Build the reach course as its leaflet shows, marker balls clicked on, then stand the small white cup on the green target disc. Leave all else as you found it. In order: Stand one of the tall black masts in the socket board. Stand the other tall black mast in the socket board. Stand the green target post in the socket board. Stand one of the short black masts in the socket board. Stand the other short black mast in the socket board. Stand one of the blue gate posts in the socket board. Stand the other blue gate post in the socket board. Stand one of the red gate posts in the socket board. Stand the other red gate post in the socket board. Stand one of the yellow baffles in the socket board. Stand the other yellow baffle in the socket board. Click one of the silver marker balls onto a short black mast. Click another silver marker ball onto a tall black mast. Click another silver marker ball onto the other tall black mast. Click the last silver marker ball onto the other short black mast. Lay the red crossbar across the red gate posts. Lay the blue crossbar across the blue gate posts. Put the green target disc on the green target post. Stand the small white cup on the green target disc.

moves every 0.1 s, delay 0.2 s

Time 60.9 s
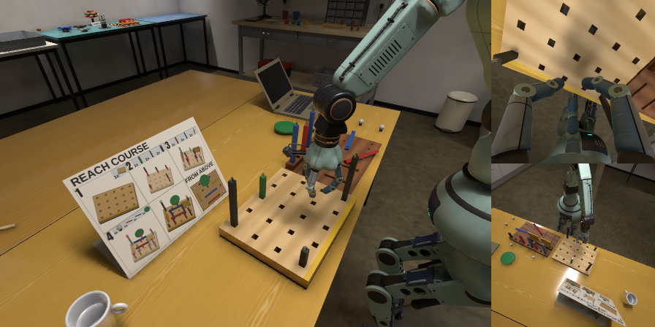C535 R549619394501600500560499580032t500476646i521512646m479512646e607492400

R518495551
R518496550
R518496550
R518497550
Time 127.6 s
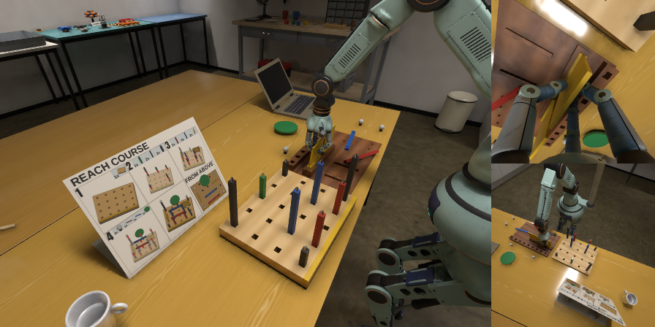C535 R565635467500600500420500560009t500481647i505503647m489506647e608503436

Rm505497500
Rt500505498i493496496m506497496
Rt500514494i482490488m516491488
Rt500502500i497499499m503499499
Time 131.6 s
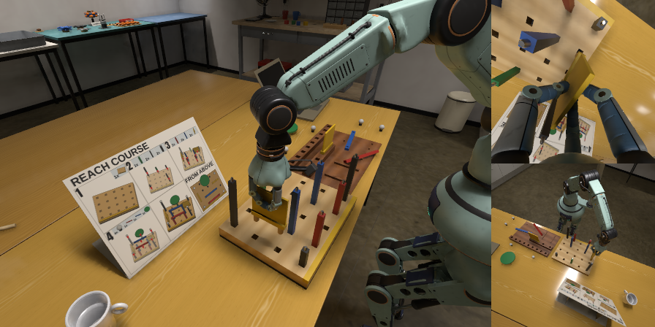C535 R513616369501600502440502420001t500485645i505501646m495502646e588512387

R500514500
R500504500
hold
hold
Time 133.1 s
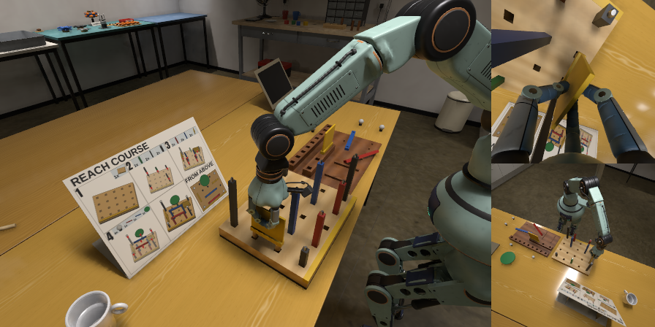C535 R512628369500600500438500421001t500485645i505501646m495502646e583519387

R500505500
R500505500
R500505500
R500505500
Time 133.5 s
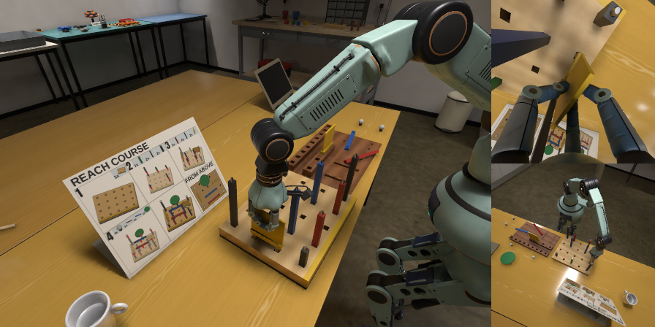C535 R512631369500600500438500421001t500485645i505501646m495502646e583520387

R500505500
R500506500
R500506500
R500505500
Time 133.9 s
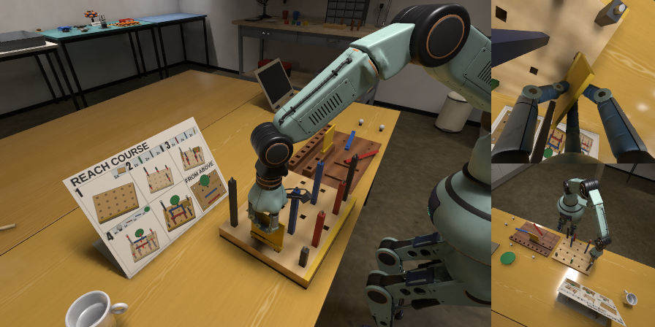C535 R512633369500600500438500421001t500485645i505501646m495502646e582521387

R500503500
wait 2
R500501500t500510495i485492490m515492490
Rt500499500i499500500m501500500
Rt500498500i502501500m498501500
Rt500496500i503502500m497502500
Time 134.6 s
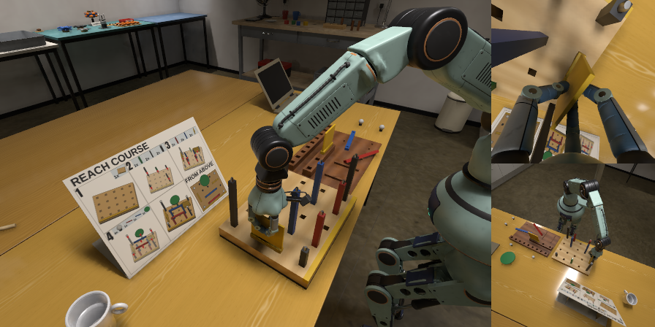C535 R512635369500600500438500421002t500484645i506502647m495502646e582522387

Rt500493500i510506499m490506499
Rt500491501i510506500m490506500
Rt500496501
Rt500503501i504503501m496503501
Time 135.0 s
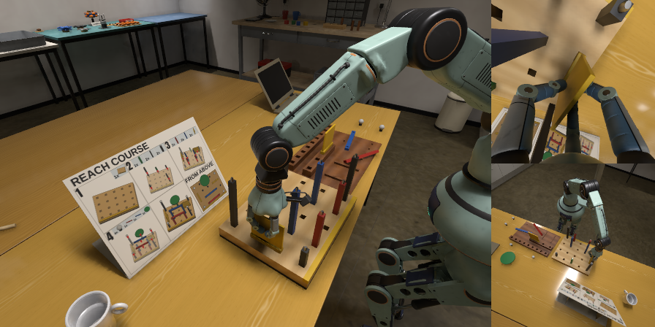C535 R512635369500600500438500421019t500477646i514507646m487507646e582522387

R500494500i501502500
R500485500m499501500
R501473500
R501461501
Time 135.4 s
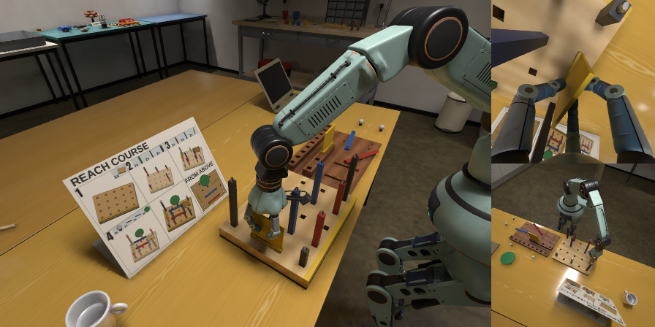C535 R512632369500600500438499421024t500479647i517510647m483510647e582520387

R504456508500503500500
R511458518500506500500
R517464528500510499500
R521473536500513499500
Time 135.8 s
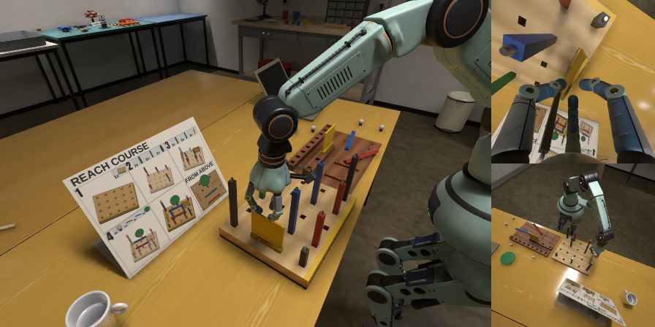C535 R514616371499600500436499423024t500480647i517510646m483510647e587513388

R524483541500515499500
R526490543500515500500
R526494544500515500500
R526496545500516499500
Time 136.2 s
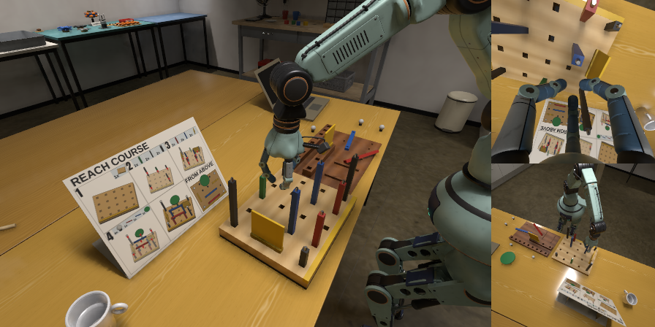C535 R524605390499600499420499440024t500480647i517510646m483510647e600498399

R526499545501516499500
R526501545501516499500
R527502545500516499500
R526504544500516500500
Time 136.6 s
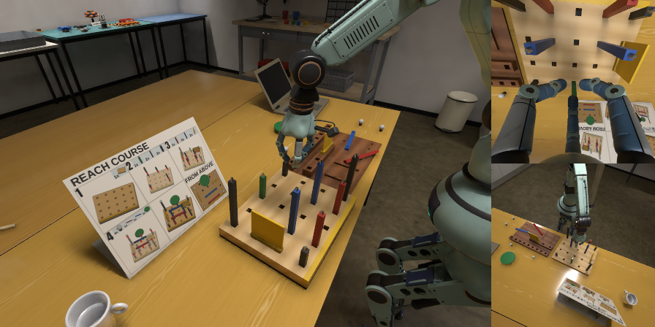C535 R536605410499600500408499461024t500480647i517510646m483510647e608492407

R526505543501516499500
R526505544501516499500
R526506545500515500500
R526506545500515500500
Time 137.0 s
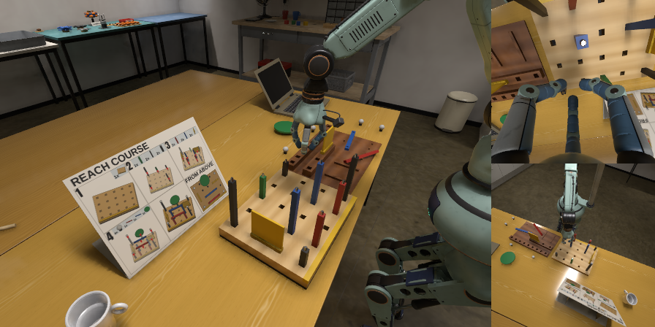C535 R547606429500600500401500485024t500480647i517510646m483510647e614489414

R527507544501516499500
R526507544501516499500
R526507544500516500500
R526507544501515500500
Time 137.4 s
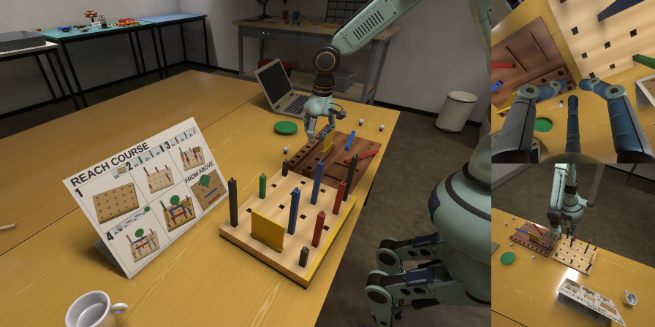C535 R559609449500600499400500509024t500480647i517510646m483510647e618489421

R526508544501516499500
R526508544501516499500
R526508544501515500500
R526509544500515500500
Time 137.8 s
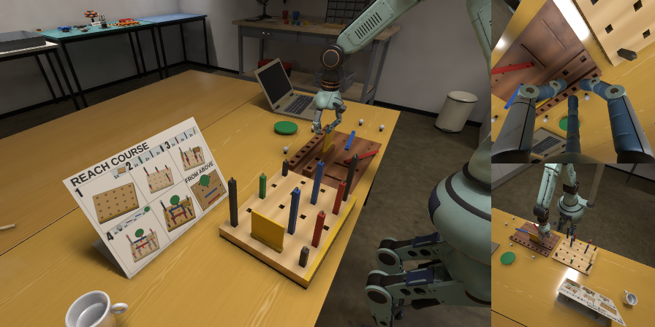C535 R569612466500600499405500530024t500480647i517510646m483510647e620490427

R525509543500515500500
R525511542501515500500
R519513532501512499500
R512516519501507499500
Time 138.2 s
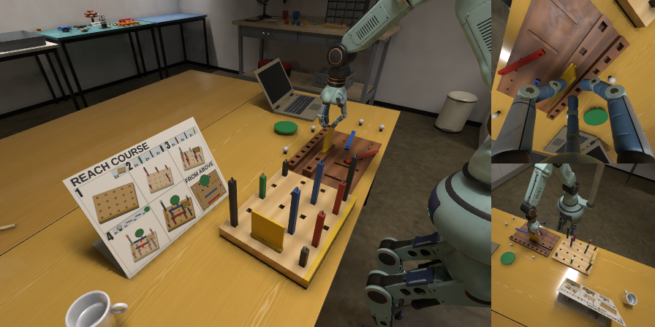C535 R580616486499600499414500551024t500480647i517510646m483510647e621494436

R505513508501503500500
R501506502
hold
hold
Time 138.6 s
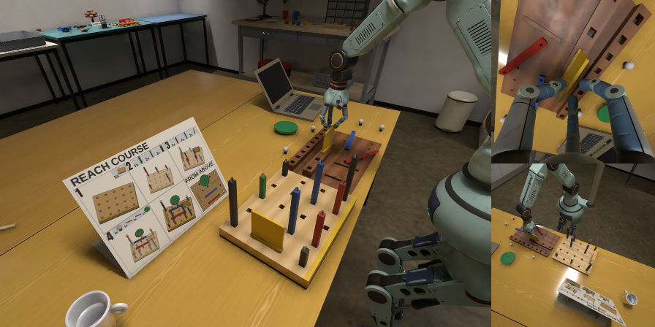C535 R584622493500600500419500559024t500480647i517510646m483510647e621498443

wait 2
R500507500
R500516500499501499500
R500522500
R499524500
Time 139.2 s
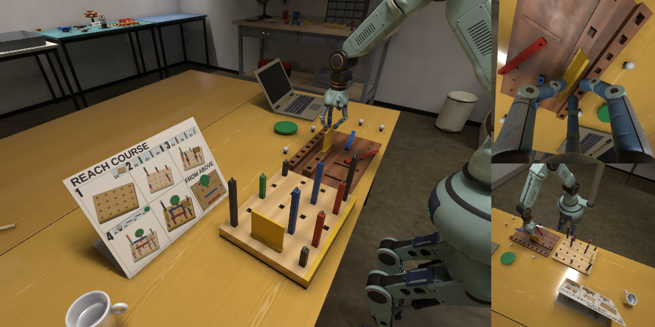C535 R584624493500600500419500559024t500480647i517510646m483510647e620500445

R500522499
R500517499
R500509500
hold
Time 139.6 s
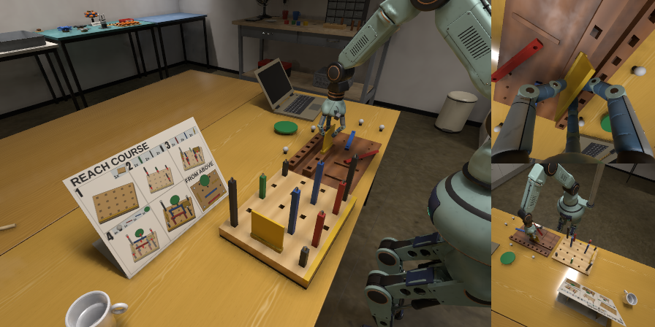C535 R584634493501600499420501560024t500480647i517510646m483510647e617505448

R500500500
hold
Rt500505500i496498500m504498500
hold
Rt500506500i496498500m504498500
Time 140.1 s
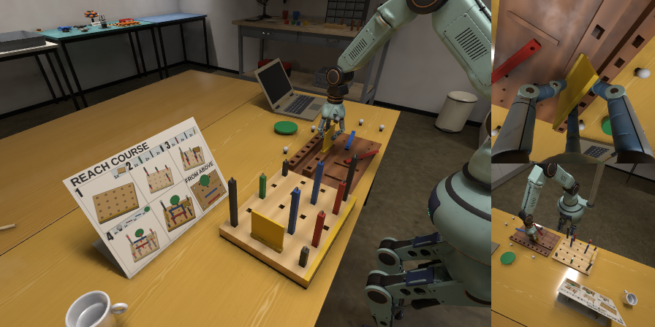C535 R584635493501600499420501560024t500480647i517510646m483510647e617505449

Rt500506500i496497500m504498500
Rt500505500i496497500m504498500
Ri496497500m504497500
Rt500500499i495497500m500499500
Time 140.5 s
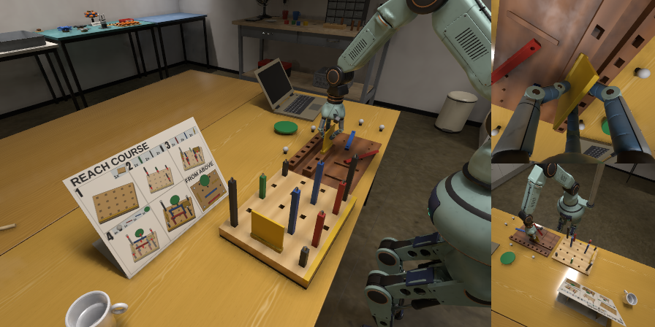C535 R584635493501600499420501560012t500487647i512507647m487508647e617505449

Ri495496499
Ri494496499
Rt500506498i495496497m506496497
Rt500515493i486491490m517491490
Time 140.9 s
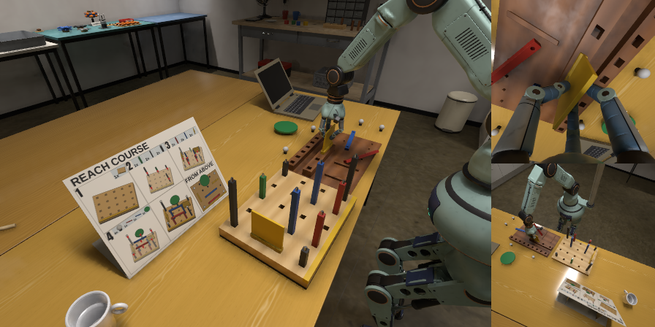C535 R584635493501600499420501560009t500486647i508505647m488507647e617505449

Rt500522487i478486481m524486482
R500498500t500524485i477484480m523485482
R500490500t500523486i478484481m523486482
R499480498
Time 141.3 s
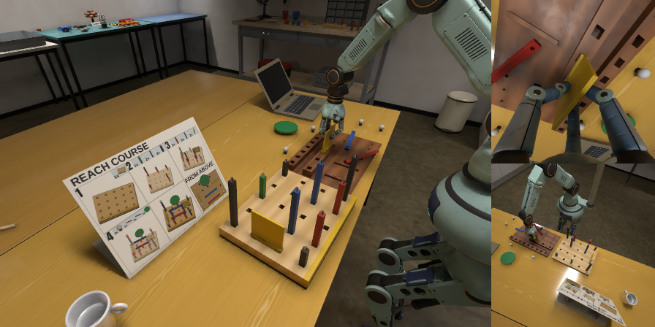C535 R584635493501600499420501560001t500489646i504505645m494505644e617505449

R495470491
R489466482t500522487i477484480
R481474471
R474484461
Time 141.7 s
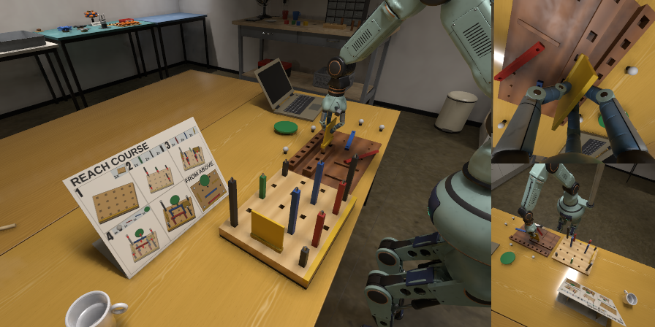C535 R582623489501600499420501560001t500489646i504505645m494505644e620498442

R471492457
R471495456
R471498456499500499500
R471500456
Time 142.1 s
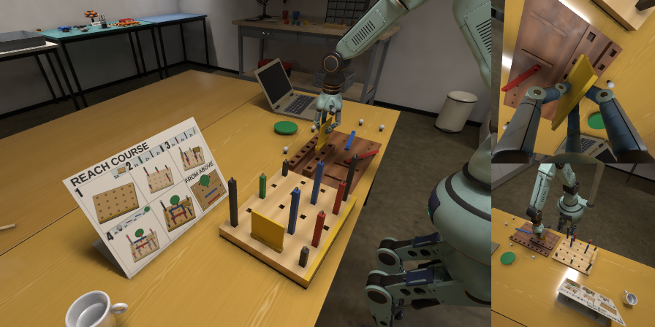C535 R572619473501600500420501560001t500489646i504505645m494505644e618495434

R471501456
R472501456
R471502456
R472503457
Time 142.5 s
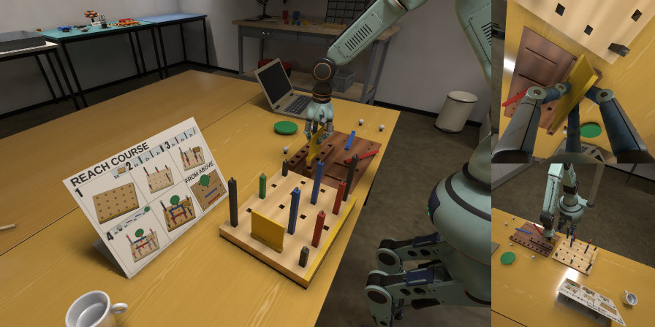C535 R559619453502600500420502560001t500489646i504505645m494505644e613494426

R473505458
R475508461499499500500
R483512474
R491515487
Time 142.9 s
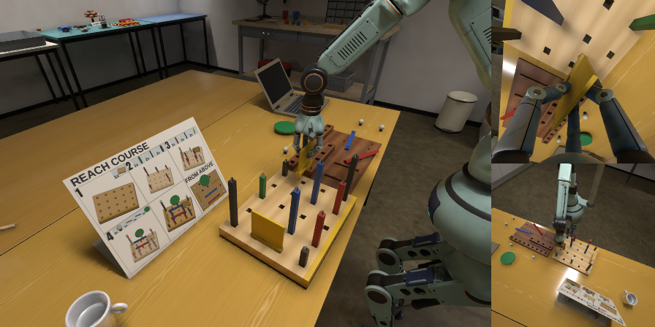C535 R547621434502600500420502560001t500489646i504505645m494505644e607496419

R497510496
hold
hold
R500500500
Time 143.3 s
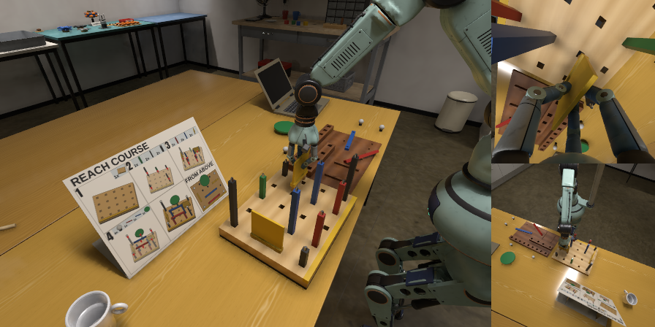C535 R544625429503600499419503559001t500489646i504505645m494505644e601500416

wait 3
R500501500
R500503498
R499504498
R500505499
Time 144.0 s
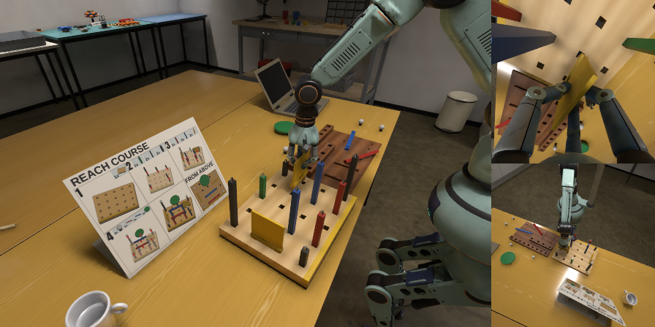C535 R544626429502600499419503559001t500489646i504505645m494505644e601500417

R500505500
R500505500
R500505500
R500506500
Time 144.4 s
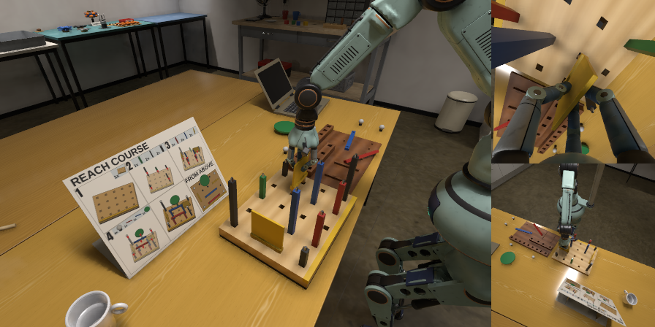C535 R544628428503600499419503559001t500489646i504505645m494505644e600501417

R500506500
R500505500
R500505500
R500505500
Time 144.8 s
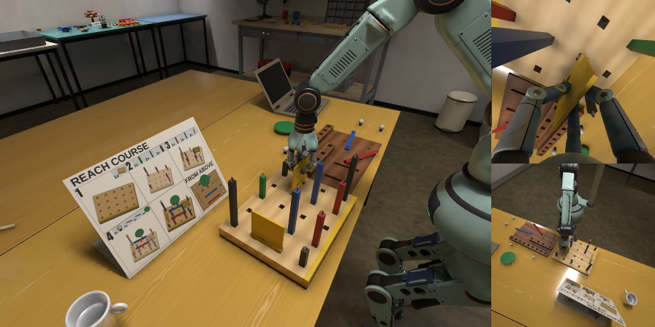C535 R544631428503600499419503559001t500489646i504505645m494505644e599502417

R500505500
R500505500
R500506500
R500506500
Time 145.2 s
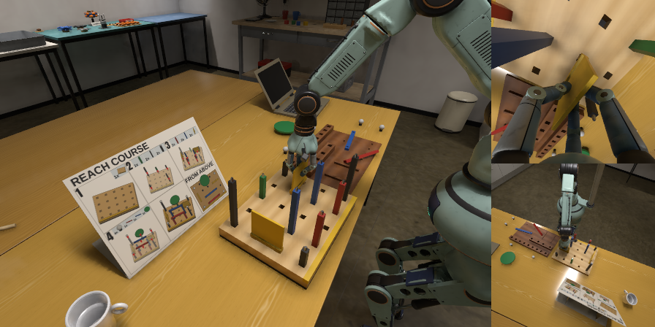C535 R544633428502600499419503559001t500489646i504505645m494505644e597504417

R500504500
hold
R500500500
hold
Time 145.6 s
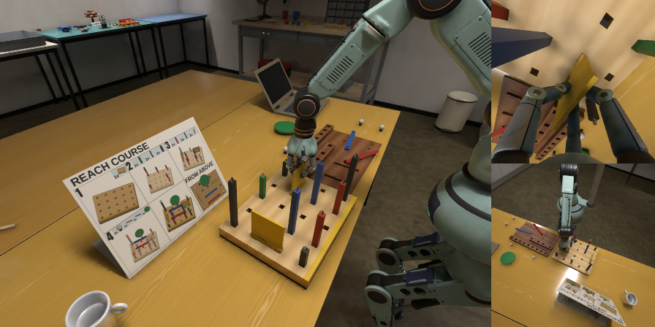C535 R544635428502600499419503559001t500489646i504505645m494505644e597505418

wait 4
Rt500513493i486491490m513491491
Rt500501499i499499499m501499499
Rt500498500i502501500m498501500
Rt500496500i503502500m497502500
Rt500492500i510505500m492504500
Rt500482499i518509500m485508501
Rt500487500m486507502
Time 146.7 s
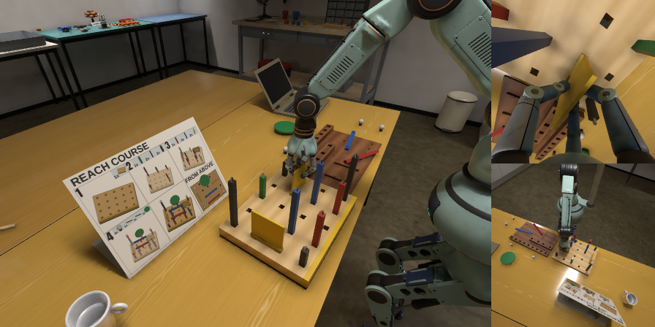C535 R544635428502600499419503559008t500485647i507507646m491507645e597505418

Ri511505501m490505502
Rm495502501
Rm497501500
R500495500i501500500
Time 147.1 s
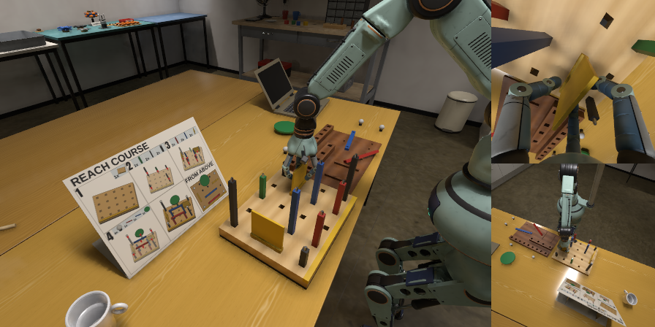C535 R544635428502600499419503559041t500471646i524515646m477514647e597505418

R500486500m499500500
R501475501
R502464504
R505465515500497499500
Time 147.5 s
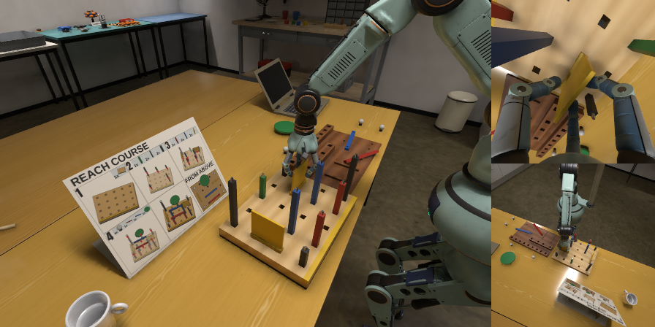C535 R544629429502600499419502559042t500470647i525515646m475515646e600501417

R511478532500493499500
R515492545499491500500
R516501549500491500500
R517505548501490500500
